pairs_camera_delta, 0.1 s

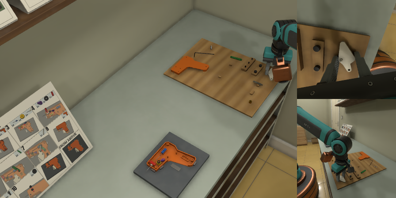R 550 -118 1513, 4 69 72, 96 17 -21, 37. Camera 1060, -4 -69 -73

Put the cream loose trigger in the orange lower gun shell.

position x=-1 y=-3 z=-2 grip=-2
